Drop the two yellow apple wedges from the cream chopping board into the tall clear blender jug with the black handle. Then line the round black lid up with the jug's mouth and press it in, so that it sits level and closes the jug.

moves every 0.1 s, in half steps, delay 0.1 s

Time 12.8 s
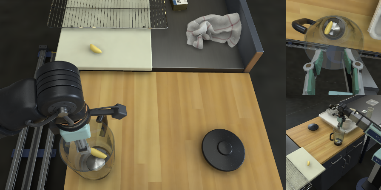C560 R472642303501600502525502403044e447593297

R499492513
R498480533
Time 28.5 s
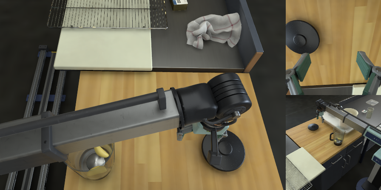C560 R549660312501600499400501499090e526607308

R626586518
R614594516
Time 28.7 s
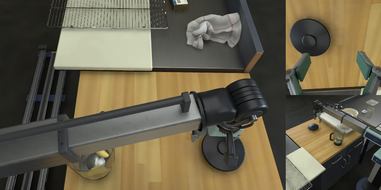C560 R560667313501600499400501499090e537613309

R600598514
R579596511
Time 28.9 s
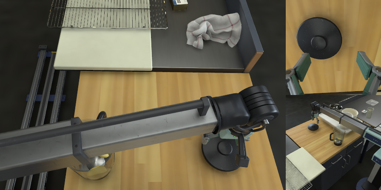C560 R569675314501600499400501499090e546620310

R552584508
R527562505
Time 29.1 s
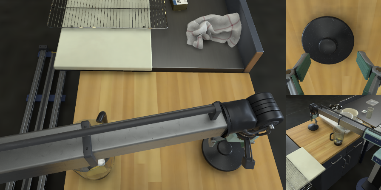C560 R574683315501600499400501499090e551626311

hold
R503514500
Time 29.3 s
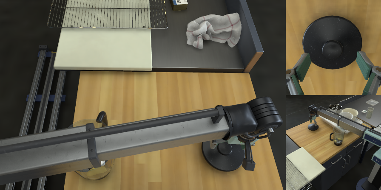C560 R576687315501600499400501499090e552630311

hold
hold
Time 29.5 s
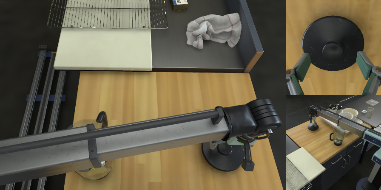C560 R576687315501600499400501499090e552630311

R501516501
R503532503
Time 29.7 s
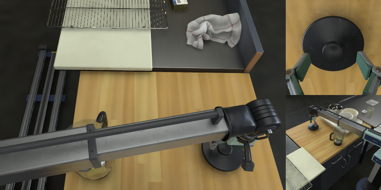C560 R576687315501600499400501499090e552631311

R502534504
hold
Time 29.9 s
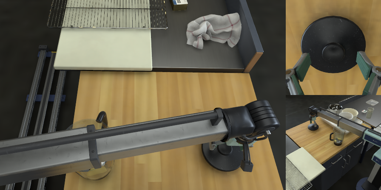C560 R576691315501600499400501499090e553634312

hold
hold
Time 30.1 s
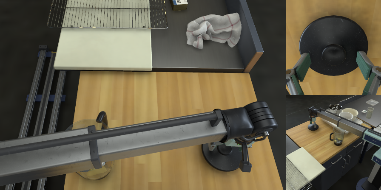C560 R576691316501600499400501499090e552634312

R500502500500500500460
R500502500500500500460
R500502500500500500460
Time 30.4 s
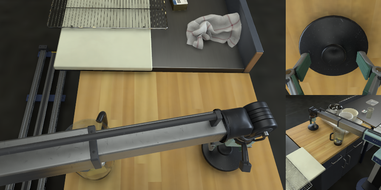C560 R576692316501600499400501499090e552635312

R500502500500500500460
R500502500500500500476
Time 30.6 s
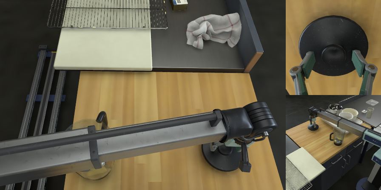C560 R576692316501600499400501499053e552635312

R500502500
hold
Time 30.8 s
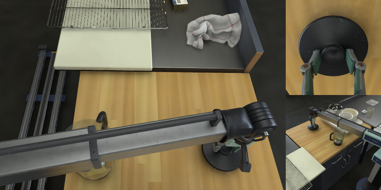C560 R576692316501600499400501499051e553635312

hold
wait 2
R494468498
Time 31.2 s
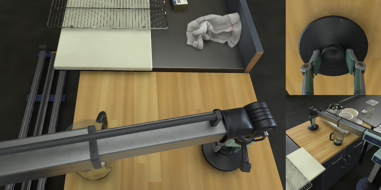C560 R576692316501600499400501499051e553635312

R486432498
R469394496
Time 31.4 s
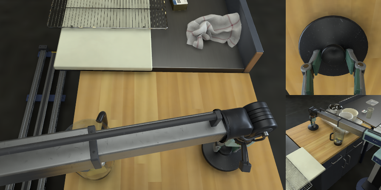C560 R576690315501600499400501499051e552631312

R447378496
R427378494
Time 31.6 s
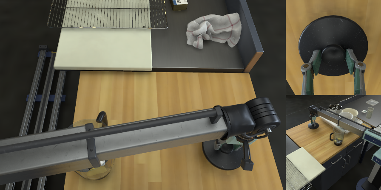C560 R573681315502600499400502499051e548623311

R412382494
R399390488
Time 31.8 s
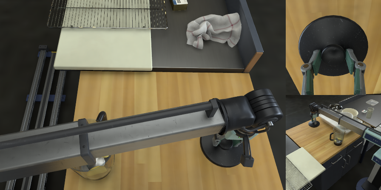C560 R567671315502600499400502499051e542614311

R390398483500500500500
R384406480
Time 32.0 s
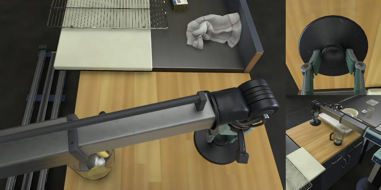C560 R559662314502600499400502499051e533606310

R380414482
R374422485
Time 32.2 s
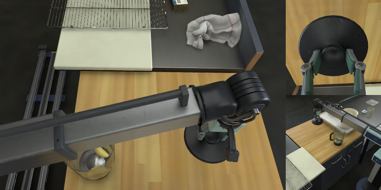C560 R549654312502600499400502499051e523600308

R372430485
R367436484
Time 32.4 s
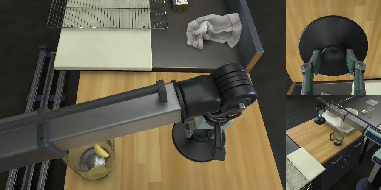C560 R539648311502600499400502499051e513594307

R364438481
R366444480
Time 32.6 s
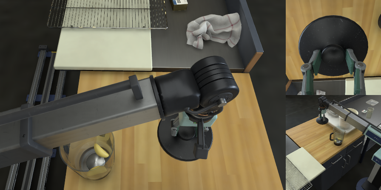C560 R528642310502600499400502499051e502590305

R364450479
R364458479
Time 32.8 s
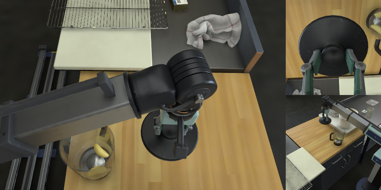C560 R517638308502600499400502499051e491587304

R361466479
R359472482
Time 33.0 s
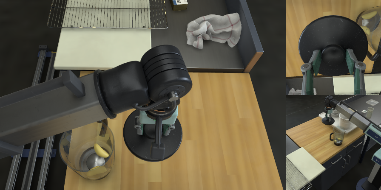C560 R505634307502600499400502499051e480584302

R356478482
R357492483
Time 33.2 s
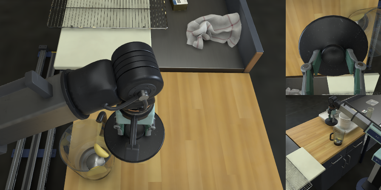C560 R494632305502600499400502499051e469583300

R366510483
R394528487
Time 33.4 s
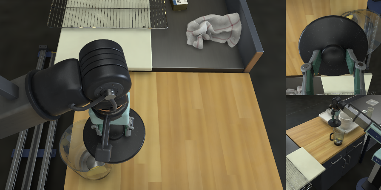C560 R482631304502600499400502499051e457584299

R427540489
R460536494
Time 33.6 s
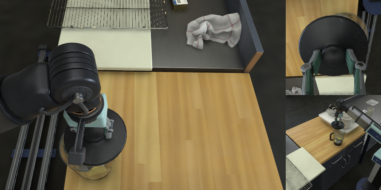C560 R473634303502600499400502499051e450587298

R481524497
R494510500
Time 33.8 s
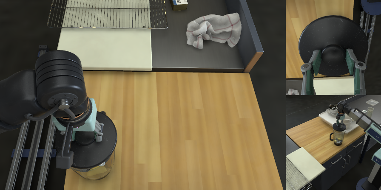C560 R470637302502600499400502499051e448589297

R500504500
hold
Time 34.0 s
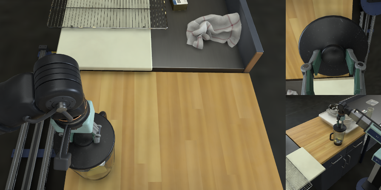C560 R469638302502600499400502499051e448589297

hold
hold
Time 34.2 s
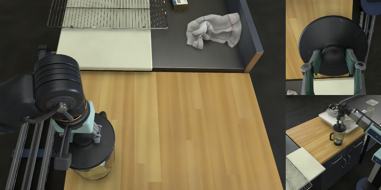C560 R470638302502600499400502499051e448589297

R500502500
R501508499
R501512499
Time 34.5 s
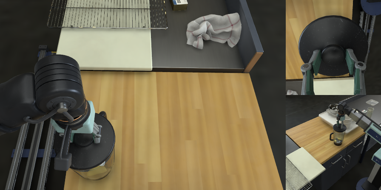C560 R470638302502600499400502499051e448590297

R503514497
R501514499
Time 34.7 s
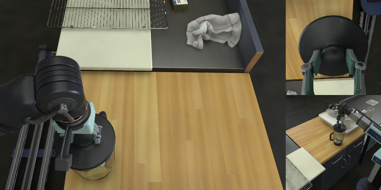C560 R470639302502600499400502499051e448591297

R501514499
R500514500
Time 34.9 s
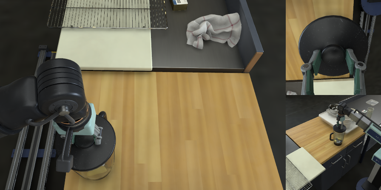C560 R470640302502600499400502499051e448592297

R500514500
R500514500
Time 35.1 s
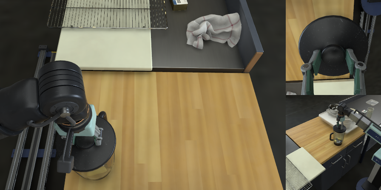C560 R470642302502600499400502499051e448593297

R500514500
R500514500
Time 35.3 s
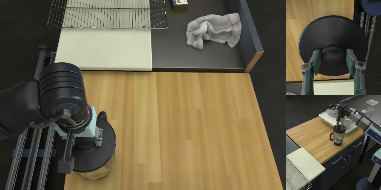C560 R470643302502600499400502499051e448594297

R500514500
R500516500
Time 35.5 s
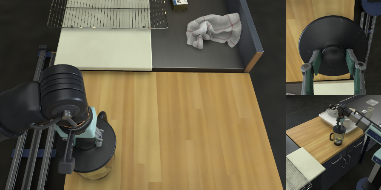C560 R470644302501600499400501499051e448594297

R500520500
R501500501
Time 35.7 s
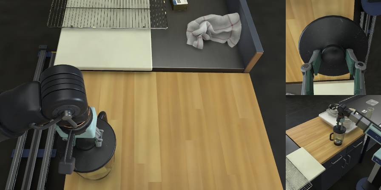C560 R470644302502600499400501499051e448594297

R500500500
hold
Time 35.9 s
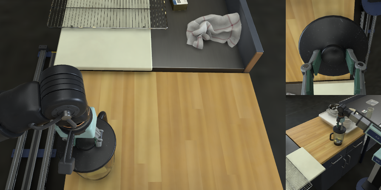C560 R470644302502600499400502499051e448594297

R499500499
hold
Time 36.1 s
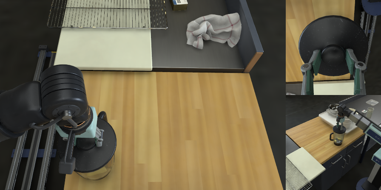C560 R470644302502600499400502499051e448594297

hold
R500500500500500500521
hold
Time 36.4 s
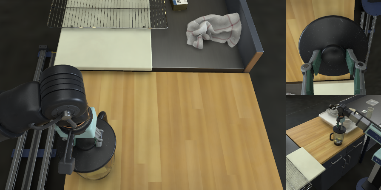C560 R470644302502600499400502499051e448594297

hold
hold
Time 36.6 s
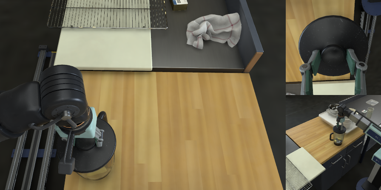C560 R470644302502600499400502499070e448594297

R500498500
R503476500
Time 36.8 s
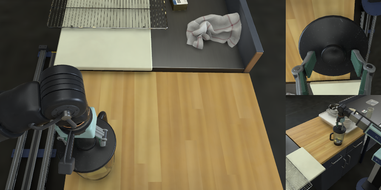C560 R470644302502600499400502499072e448594297

R506448500
R514420502
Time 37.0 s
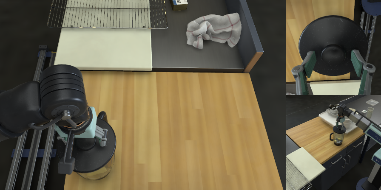C560 R470642302502600499400502499072e448592297

R522404506
R530408508
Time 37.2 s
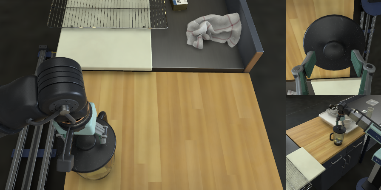C560 R471635302502600499400502499072e450585297

R532420509
R526448507
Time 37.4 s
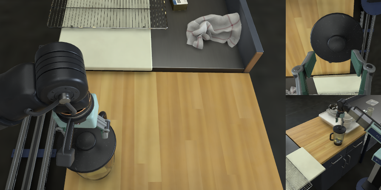C560 R474627303502600499400502499072e453579298

R514474505
hold
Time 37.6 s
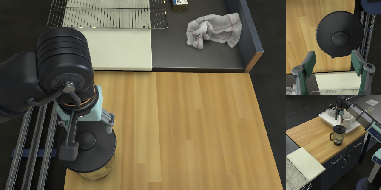C560 R476623303502600499400502499072e455576299

hold
hold
